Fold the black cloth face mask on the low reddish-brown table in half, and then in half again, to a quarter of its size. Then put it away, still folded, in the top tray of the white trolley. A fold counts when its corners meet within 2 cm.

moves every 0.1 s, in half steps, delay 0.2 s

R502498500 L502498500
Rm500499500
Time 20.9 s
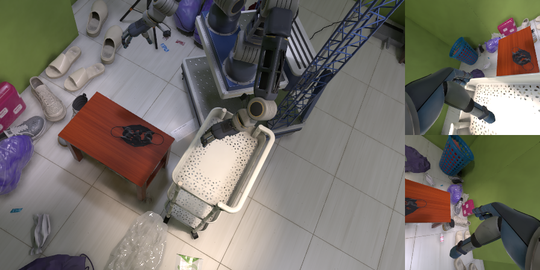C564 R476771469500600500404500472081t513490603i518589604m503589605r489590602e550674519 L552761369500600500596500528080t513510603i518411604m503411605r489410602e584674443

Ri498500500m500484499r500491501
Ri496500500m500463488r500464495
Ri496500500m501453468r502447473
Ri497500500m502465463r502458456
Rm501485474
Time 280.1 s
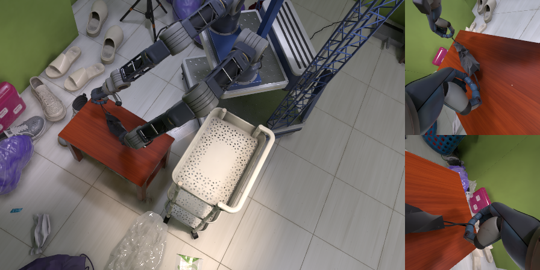C564 R433862447500600500400500492000t515532591i516542592m505538553r491537547e513756464 L473861396516598487575479437000t515470591i517459591m506462554r492465548e536751396

R492526484498500501500 L486530499
R485516476 L481518491
R483508475 L478508489
R487504478 L482504489
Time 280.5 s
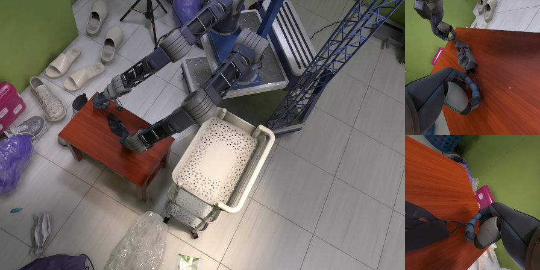C564 R433870444500600499400500492000t515532591i516542592m505538553r491537547e513766463 L471870397513598488575482436000t515470591i517459591m506462554r492465548e535760396

R491502486 L488502491
R496500493 L493500496
hold
hold
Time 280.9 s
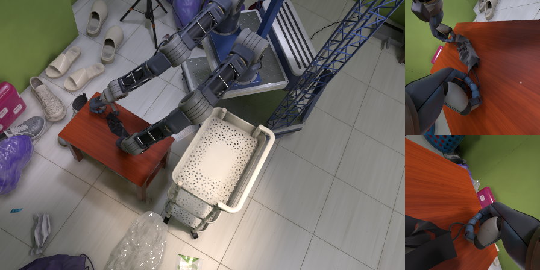C564 R430871440500600499400500492000t515532591i516542592m505538553r491537547e514771464 L468871395513598488575482436000t515470591i517459591m506462554r492465548e534763397

hold
Rt501505497i501495496m500499501r500499501 Lt500496498i500503498m500500501r500500501
Rt500499499i500503499m500498503r500498503 Lt500501499i499496499m500501504r500501503
Rt500491501i499513500m500500505r500499504 Lt499507500i498487500m499500505r500501505
Rt499489500i498515500m500500505r500498506 Lt500509500i498485500m499500505r500501505
Rm500500504r500499506 Li498488501m500500505r500501505
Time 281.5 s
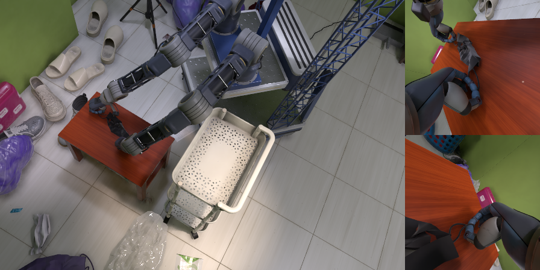C564 R430871440500600499400500492000t515531591i516546591m505537555r491535549e514771464 L467871395513598488575482436000t514471590i516454591m506463557r492465551e533763397

Rm500500505
Rt500498500m500500504 Lt500501500i499498500
hold
hold
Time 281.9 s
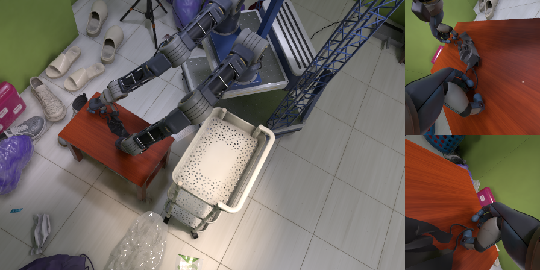C564 R430871440500600499400500492013t514522591i514557591m505537561r491534555e514771464 L467871395513598488575482436013t515478590i514443592m506463562r492466556e533763397

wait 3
R500494500 L500494500
R500486500 L500486500
R502478500 L502476500
R502474500 L502468500
